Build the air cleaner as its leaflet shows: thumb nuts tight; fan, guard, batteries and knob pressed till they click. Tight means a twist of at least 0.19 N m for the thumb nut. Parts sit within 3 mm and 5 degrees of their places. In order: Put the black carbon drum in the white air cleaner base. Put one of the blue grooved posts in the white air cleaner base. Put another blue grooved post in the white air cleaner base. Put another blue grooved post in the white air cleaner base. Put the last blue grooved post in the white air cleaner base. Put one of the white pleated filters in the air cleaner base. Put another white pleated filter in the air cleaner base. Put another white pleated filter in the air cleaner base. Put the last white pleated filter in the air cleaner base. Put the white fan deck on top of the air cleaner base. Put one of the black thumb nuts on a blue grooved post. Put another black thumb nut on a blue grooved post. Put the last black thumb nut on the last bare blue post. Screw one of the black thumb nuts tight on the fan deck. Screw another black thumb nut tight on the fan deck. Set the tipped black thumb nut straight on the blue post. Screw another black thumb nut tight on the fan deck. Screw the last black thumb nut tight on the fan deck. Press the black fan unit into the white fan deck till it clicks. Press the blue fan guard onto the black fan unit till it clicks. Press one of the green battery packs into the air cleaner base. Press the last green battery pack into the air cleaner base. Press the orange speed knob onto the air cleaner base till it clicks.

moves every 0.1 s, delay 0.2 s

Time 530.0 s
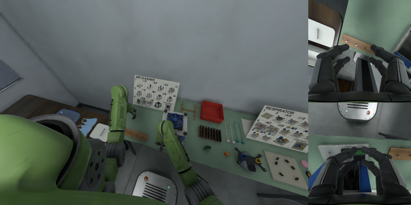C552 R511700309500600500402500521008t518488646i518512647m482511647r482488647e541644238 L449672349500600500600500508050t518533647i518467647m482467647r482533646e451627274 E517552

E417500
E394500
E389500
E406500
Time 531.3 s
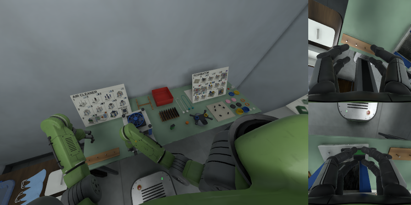C552 R462699304500600500408500462008t518488646i518512647m482512646r482488647e527644262 L388672301500600500578500563050t518533647i518467647m482467647r482533646e433627241 E483552

R533488512500498500500t500487500i500514500m500514500r500486500
R545499517500497500500t500484500i500517500m500517500r500483500
R552504520500497500500t500487500i500514500m500514500r500487500
R552504522500497499500m500508500r500492500
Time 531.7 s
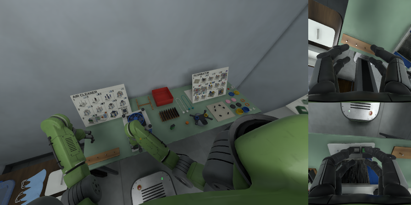C552 R474696309499600500409499460035t518474647i518525647m482525647r482475647e533642259 L389673301500600500578500563050t518533647i518467647m482467647r482533646e433628241 E483552

R552505523500497499500
R551505524i500501500
R550505525501497499500
R549505526501497499500
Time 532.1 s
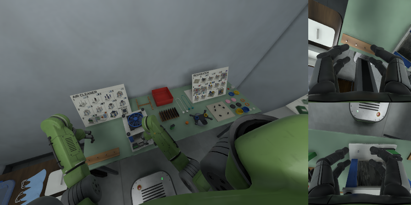C552 R497698319499600499410499456050t518467647i518533647m482533647r482467647e539642255 L388673301500600500578500563050t518533647i518467647m482467647r482533646e433628241 E483552

R550505527501497499500
R550504528501497499500
R548504529501497499500
R547505530501497499500
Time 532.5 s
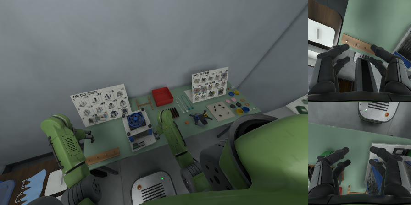C552 R515700329499600500412499452050t518467647i518533647m482533647r482467647e539642256 L388673301500600500578500563050t518533647i518467647m482467647r482533646e433628241 E483552

R544505529500497499500
R540504526500498499500
R531502520501498499500
R522501514
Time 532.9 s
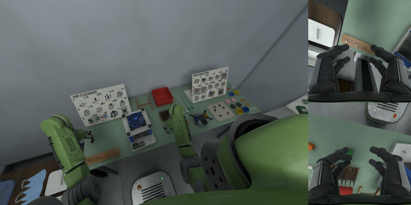C552 R534702342499600499414498449050t518467647i518533647m482533647r482467647e538642264 L388673301500600500578500563050t518533647i518467647m482467647r482533646e433628241 E483552

R512500508
R505500503
R502499501
hold
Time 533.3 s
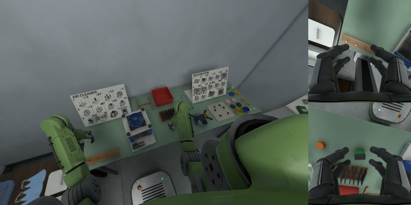C552 R539703345499600500415499448050t518467647i518533647m482533647r482467647e539642267 L388673301500600500578500563050t518533647i518467647m482467647r482533646e433628241 E483552

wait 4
R500499499
hold
hold
hold
R499510499
R498519500
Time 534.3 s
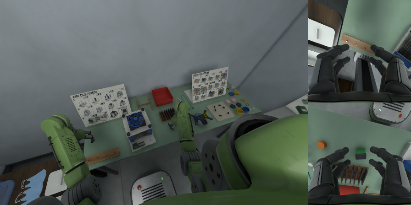C552 R539702345500600500415500448050t518467647i518533647m482533647r482467647e539641268 L388673301500600500578500563050t518533647i518467647m482467647r482533646e433628241 E483552

R497522499
R498518499
R499511499
hold
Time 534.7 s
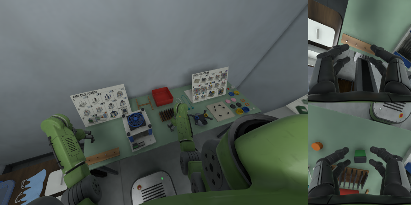C552 R538710345500600500415500448050t518467647i518533647m482533647r482467647e539643268 L388673301500600500578500563050t518533647i518467647m482467647r482533646e433628241 E483552

hold
hold
Rt500506500i500494500m500495500r500506500
Rt500511500i500490500m500490500r500510500
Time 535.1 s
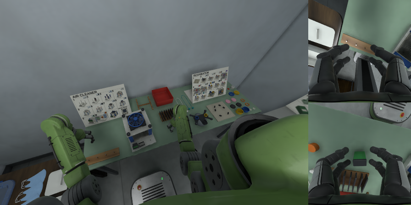C552 R538711345499600500415500448050t518467647i518533647m482533647r482467647e539643268 L388673301500600500578500563050t518533647i518467647m482467647r482533646e433628241 E483552

Rt500508498i500488497m500487497r500513497
Rt500501500i500499500m500499500r500501500
Rt500500501i500499500m500499500r500501500
Rt500512497i500484496m500482495r500518495
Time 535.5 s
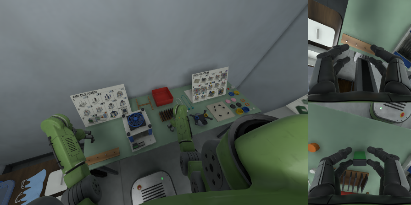C552 R538711345499600500415500448031t518476646i518523645m482525646r482475646e539643268 L388673301500600500578500563050t518533647i518467647m482467647r482533646e433628241 E483552

Rt500525490i500467485m500466485r500534485
Rt500525488i500466482m500462481r500538481
Rt500489504i500515506m500499501r500501501
hold
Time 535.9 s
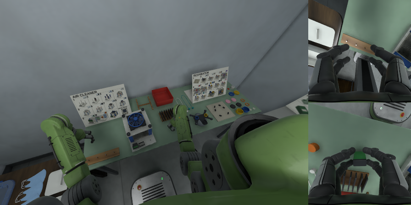C552 R538711345499600500415500448000t518492640i518503638m482523646r482477646e539643268 L388673301500600500578500563050t518533647i518467647m482467647r482533646e433628241 E483552

R500497499t500487505
R500494499i500508502
R501486499
R501476499m500496499r500504499
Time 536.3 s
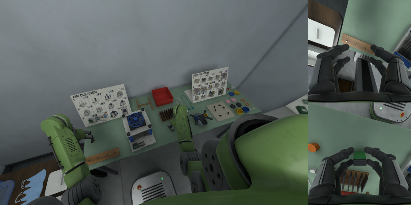C552 R538711345499600500415500448027t518478646i518521647m482525647r482475647e539643268 L388673301500600500578500563050t518533647i518467647m482467647r482533646e433628241 E483552

R500476500
R500486500m500495499
R500496499r500505499
Rm500495499
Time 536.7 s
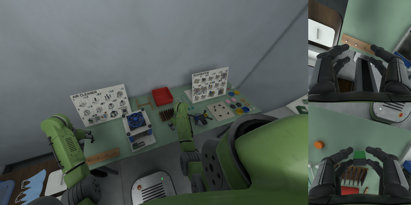C552 R538703345499600501415500448029t518478646i518523647m482525647r482475647e539642268 L388673301500600500578500563050t518533647i518467647m482467647r482533646e433628241 E483552

Rm500495499r500505498
R497495494r500506498
R492486484501501501500m500494498
R483479474502502502500r500506498
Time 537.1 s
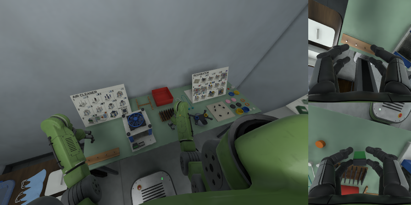C552 R537702344500600500415500448029t518478646i518523647m482524647r482476647e539642267 L388673301500600500578500563050t518533647i518467647m482467647r482533646e433628240 E483552

R473477468502503502500m500493498
R463481468502503503500r500507498
R454489473501503503500m500493498
R449495477501504504500
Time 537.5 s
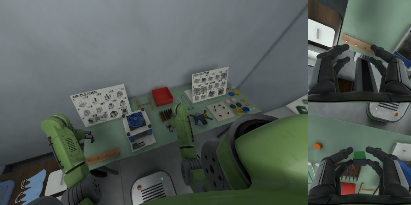C552 R529695335497600503413499451029t518478646i518523647m482524647r482476647e539641255 L388673301500600500578500563050t518533647i518467647m482467647r482533646e433628241 E483552

R448499479501504504500m500492498r500508498
R449500477502503504500
R450500474502503504500
R452501471502503504500m500491498
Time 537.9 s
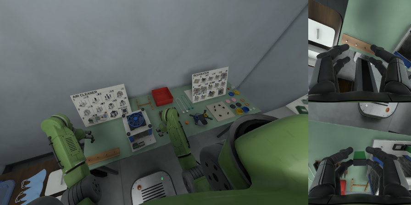C552 R508693326494600506411497455029t518478646i518523647m482524647r482476647e541642250 L388673301500600500578500563050t518533647i518467647m482467647r482533646e433628241 E483552

R451504471502503505500r500509498
R453509474501503505500
R458516478501503504500m500491497
R467518482501503504500
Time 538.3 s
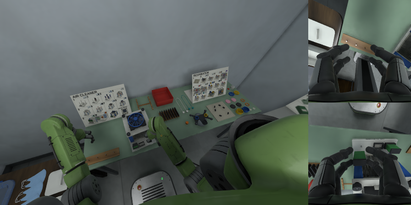C552 R488694315490599510409494459029t518478646i518523647m482524647r482476647e543644250 L388673301500600500578500563050t518533647i518467647m482467647r482533646e433628241 E483552

R477516486501502503500r500510498
R486511490501501503500m500490497
R493506494
Rr500511497
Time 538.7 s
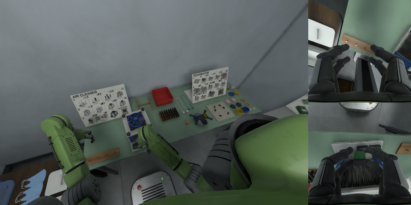C552 R475701308487598511408492462029t518478646i518523647m482524647r482476647e543646251 L388673301500600500578500563050t518533647i518467647m482467647r482533646e433628241 E483552

R500500499
hold
Rr500512496
hold
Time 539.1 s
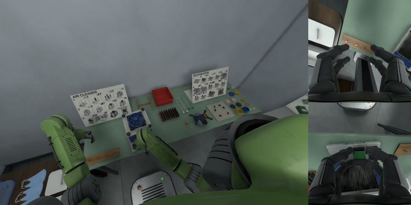C552 R474702307485598512408491462029t518478646i518523647m482523647r482476647e543646251 L388673301500600500578500563050t518533647i518467647m482467647r482533646e433628241 E483552

Rm500489497
hold
R501500499501500500500r500512496
R501502499503500500500
R501502499503500500500m500488497
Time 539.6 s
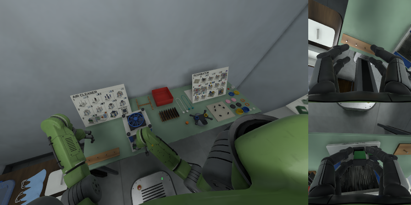C552 R474702307485598512408491462029t518478646i518523647m482524647r482477647e543646251 L388673301500600500578500563050t518533647i518467647m482467647r482533646e433628241 E483552

R501502500
R501501500m500487497r500512496
R501503499
Rm500487496
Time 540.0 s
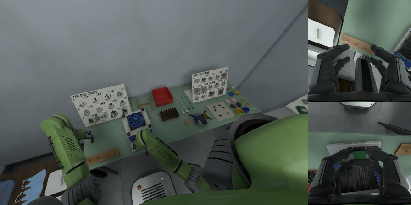C552 R474703308485598515408492462029t518478646i518523647m482524647r482477647e544646251 L388673301500600500578500563050t518533647i518467647m482467647r482533646e433628241 E483552

R503501498m500486496r500513496
R504500498
R503501499500500499500
R500501500498500497500
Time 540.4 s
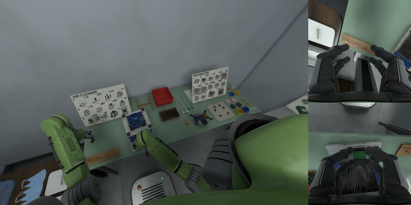C552 R475704307485598515408492462029t518478646i518523647m482524647r482477646e545646250 L388673301500600500578500563050t518533647i518467647m482467647r482533646e433628241 E483552

R498500502496499495500m500485495
R497500504493499495500
R498500506490500496500
R499500506491500498500
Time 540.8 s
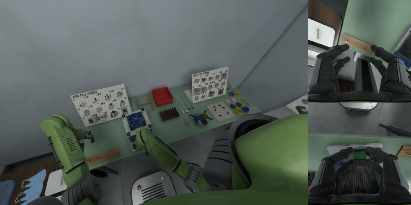C552 R474704308490599511408495461029t518478646i518523647m482524647r482477647e540646254 L388673301500600500578500563050t518533647i518467647m482467647r482533646e433628241 E483552

R500499503
Rm500485495
Rr500514496
hold
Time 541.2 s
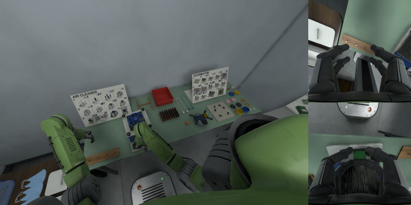C552 R474704309492600501408493462029t518478646i518523647m482523647r482477647e536646257 L389673301500600500578500563050t518533647i518467647m482467647r482533646e433628241 E483552

Rt500494500i500506500m500491496r500508497
Rt500489500i500510500m500497497r500502498
Rt500491500i500509500m500499498r500500498
Rm500500499r500499499
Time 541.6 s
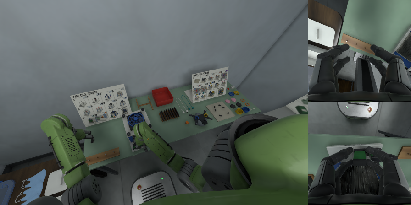C552 R474704309492600501408493462036t518474647i518525647m482524646r482476646e536646257 L388673301500600500578500563050t518533647i518467647m482467647r482533646e433628241 E483552

Rm500502499r500499499
Rm500503500r500498500
Rm500505501r500497500
Rm500507502r500495501
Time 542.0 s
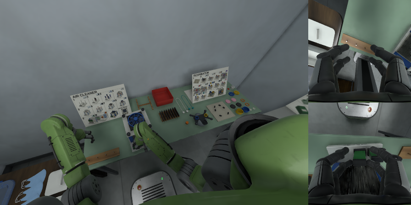C552 R474704309492600501408493462050t518467647i518533647m482526645r482473645e536646257 L388673301500600500578500563050t518533647i518467647m482467647r482533646e433628241 E483552

Rr500495501
Rr500496501
Rm500504501
Rm500505501
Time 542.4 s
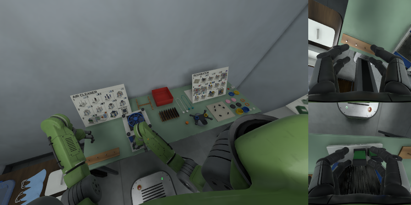C552 R474704309492600501408493462050t518467647i518533647m482530646r482468646e536646257 L388673301500600500578500563050t518533647i518467647m482467647r482533646e433628241 E483552

hold
R500498499m500506501
R499493499499500499500
R499490498499499497500
R497489499500499494500m500502500
R497491499500500493500m500499500
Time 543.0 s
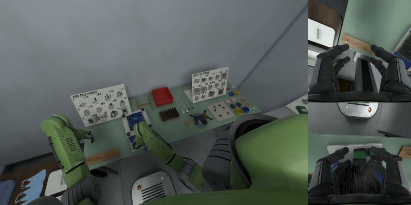C552 R473702309493600500408494462050t518467647i518533647m482534647r482467647e535645258 L388673301500600500578500563050t518533647i518467647m482467647r482533646e433628241 E483552

Rm500498500
hold
R501499499
hold
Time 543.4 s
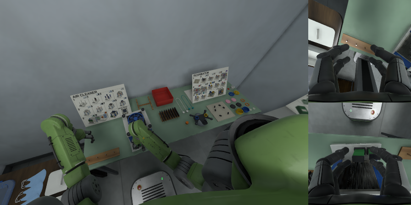C552 R473700309500600500408500461050t518467647i518533647m482534647r482467647e532644260 L389673301500600500578500563050t518533647i518467647m482467647r482533646e433628241 E483552

Rt500505500i500494500m500494500r500505500
Rt500511500i500489500m500488500r500511500
Rt500512500i500488500m500487500r500512500
Rt500512500i500488500m500487500r500512500
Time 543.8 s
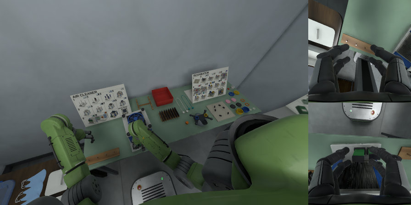C552 R473699309500600500408500461039t518472647i518528647m482529647r482472647e532644260 L388673301500600500578500563050t518533647i518467647m482467647r482533646e433628241 E483552

Rt500511500i500488500m500488500r500512500
Rt500508497i500487496m500487495r500512496
Rt500501500i500498500m500497500r500501500
Rt500501500i500498500m500497500r500502500
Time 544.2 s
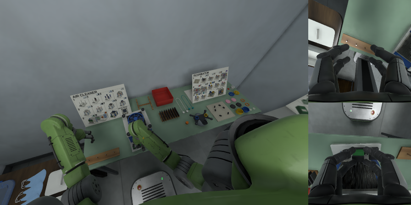C552 R473699309500600500408500461007t518488645i518511645m482511645r482488645e532644260 L388673301500600500578500563050t518533647i518467647m482467647r482533646e433628241 E483552

Rt500512496i500484493m500483493r500516493
Rt500500501i500500501m500500501r500500501
Rt500503499i500494498m500495498r500505498
Rt500496502i500506503m500506502r500495503
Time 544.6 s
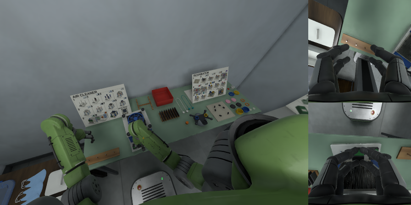C552 R473699309500600500408500461000t518492645i518506644m482506644r482493644e532644260 L388673301500600500578500563050t518533647i518467647m482467647r482533646e433628241 E483552

Ri500505502
Rr500496502
R501501499
R501504499
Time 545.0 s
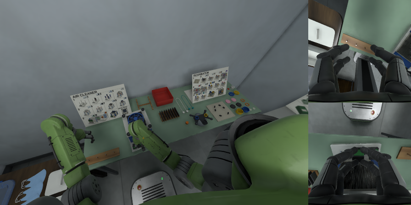C552 R473699309500600500408500461007t518488646i518511646m482511646r482488647e532644260 L388673301500600500578500563050t518533647i518467647m482467647r482533646e433628241 E483552

R501506499
R501507499
R502508498m500501501
R502509498
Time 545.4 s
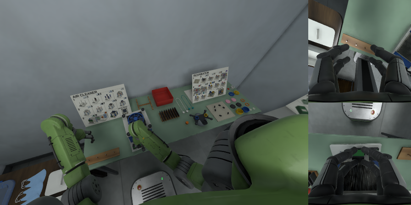C552 R473701309500600500408500461008t518488647i518512647m482511645r482488647e532644260 L388673301500600500578500563050t518533647i518467647m482467647r482533646e433628241 E483552

R503510498m500502502
R503511499
R503510499
Rr500498501
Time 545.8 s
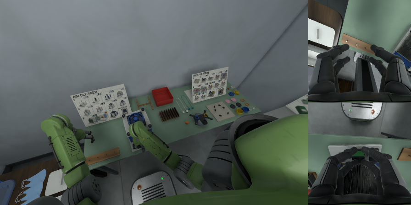C552 R472703309499600501408500461008t518488647i518512647m482512646r482489646e533645260 L388673302500600500578500563050t518533647i518467647m482467647r482533646e433628242 E483552

Rm500502502
Rr500498502
Rr500497502
R503506500m500502503
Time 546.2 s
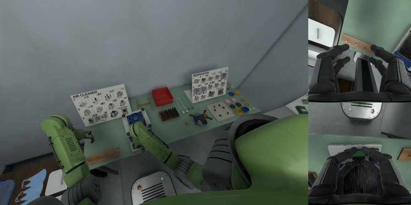C552 R472703309499600501408499461008t518488647i518512647m482512646r482489646e533645260 L388673302500600500578500563050t518533647i518467647m482467647r482533646e433628242 E483552

R503501500
R503495500r500496502
R502491500m500502502r500498501
R501490500m500501500r500501500
R501494499m500499498r500501499
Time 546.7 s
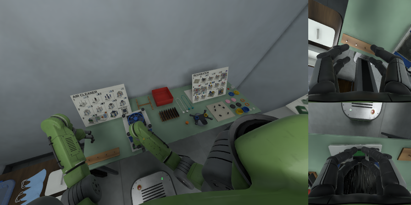C552 R473702309500600500408500461008t518488647i518512647m482513648r482487647e533644260 L388673301500600500578500563050t518533647i518467647m482467647r482533646e433628241 E483552

Rr500501499
Rm500499499
hold
R508500502500502500500t500495500i500506500m500505500r500495500
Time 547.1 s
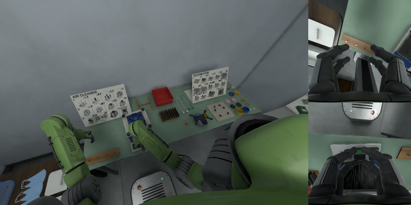C552 R473700309500600500408500461008t518488647i518512647m482512647r482488647e532644260 L388673301500600500578500563050t518533647i518467647m482467647r482533646e433628241 E483552

R522500507500506500500t500489500i500512500m500511500r500489500
R537500511500511500500t500485500i500515500m500515500r500485500
R547500513500514500500e517497486
R553501515500516500500
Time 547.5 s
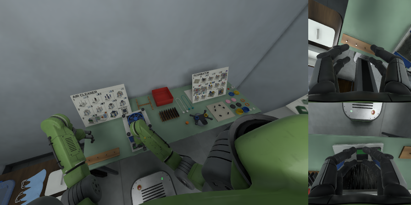C552 R481700311500600500405500469029t518477647i518522647m482522647r482478647e536644257 L389673301500600500578500563050t518533647i518467647m482467647r482533646e433628241 E483552

R554501516500517500500
R554501517500517499500
R554501518500518499500
R553501519501518499500
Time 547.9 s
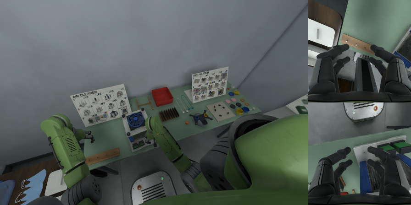C552 R499700317499600499401499489040t518472647i518528647m482528647r482472647e540643252 L388673301500600500578500563050t518533647i518467647m482467647r482533646e433628241 E483552

R553501520501518499500
R552501522500519498500
R552500524500520498500
R550500526501520499500
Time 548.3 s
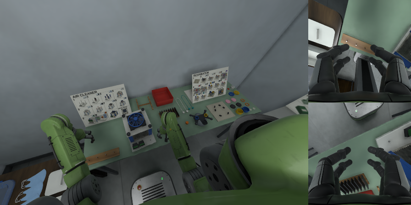C552 R521700325499600500401499515040t518472647i518528647m482528647r482472647e540644251 L388673301500600500578500563050t518533647i518467647m482467647r482533646e433628241 E483552

R549501528501520499500
R548501531500521499500
R546501534500522499500
R544500536500523499500
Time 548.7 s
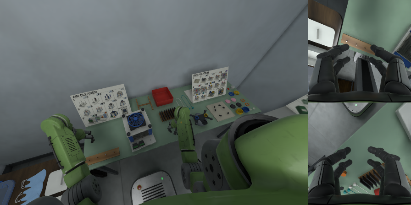C552 R544701338499600500411499546040t518472647i518528647m482528647r482472647e539644262 L388673301500600500578500563050t518533647i518467647m482467647r482533646e433628241 E483552

R543500537500523499500
R539505535501521499500
R533514530501518499500
R523520520501513499500
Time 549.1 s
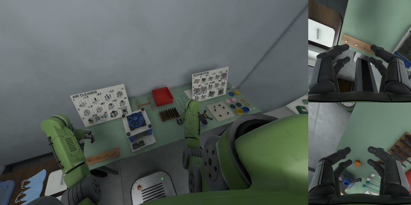C552 R560702351499600499427500569040t518472647i518528647m482528647r482472647e544642278 L388673301500600500578500563050t518533647i518467647m482467647r482533646e433628241 E483552

R512521510501507499500
R503517502
R499509500
R499503499
